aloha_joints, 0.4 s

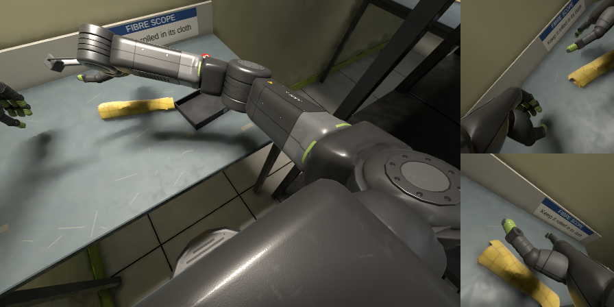R joints 78 9 -68 70 33 -88 68, 640 -36 897, 0 0 -100, 96 -28 0, 87, tips 115 46 47, 27 143 97, 4 153 102, -18 145 97, -40 123 85. L joints 80 41 -66 79 65 -66 18, 639 228 932, 0 0 -100, -95 30 0, 26, tips 15 -26 124, 21 -67 125, 4 -67 125, -12 -67 122, -27 -69 109. Torso joints 251. Base. Camera 91 -37 1323, 40 -30 -86, -54 -84 4
[1.402, 0.717, -1.160, 1.382, 1.140, -1.157, 0.322, 0.27, 0.015, -0.026, 0.124, 0.021, -0.067, 0.125, 0.004, -0.067, 0.125, -0.012, -0.067, 0.122, -0.027, -0.069, 0.109, 1.358, 0.161, -1.191, 1.220, 0.570, -1.536, 1.193, 0.91, 0.115, 0.046, 0.047, 0.027, 0.143, 0.097, 0.004, 0.153, 0.102, -0.018, 0.145, 0.097, -0.040, 0.123, 0.085, 0.251, 0.000, 0.000, 0.000]

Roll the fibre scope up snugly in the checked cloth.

[1.402, 0.717, -1.160, 1.382, 1.140, -1.157, 0.322, 0.26, 0.015, -0.026, 0.124, 0.021, -0.067, 0.126, 0.004, -0.067, 0.125, -0.012, -0.067, 0.122, -0.028, -0.070, 0.109, 1.250, 0.153, -1.335, 1.365, 0.285, -1.539, 1.417, 0.90, 0.115, 0.046, 0.048, 0.027, 0.143, 0.097, 0.004, 0.153, 0.102, -0.018, 0.145, 0.098, -0.040, 0.123, 0.085, 0.251, 0.000, 0.000, 0.000]
